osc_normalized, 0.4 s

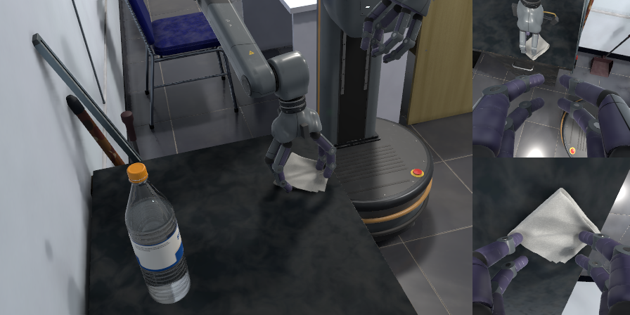R 597 -414 24, 19 6 -98, -15 99 3, 89, tips 22 -55 175, 22 53 176, -22 52 176, -22 -52 176. L 446 -173 240, 12 -57 -81, -98 -20 0, 23, tips 22 21 176, 22 -21 176, -22 -21 176, -22 21 176. Camera 1479 -692 817, -78 11 -62, 21 97 -10

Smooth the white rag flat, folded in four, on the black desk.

[0.000, -0.037, 0.033, 0.162, 0.023, -0.001, 0.08, 0.000, 0.074, -0.001, 0.000, -0.099, -0.003, 0.000, -0.088, -0.009, 0.000, 0.088, -0.009, 0.000, 0.000, 0.000, 0.000, 0.000, 0.000, 0.70, 0.000, 0.000, 0.000, 0.000, 0.000, 0.000, 0.000, 0.000, 0.000, 0.000, 0.000, 0.000]
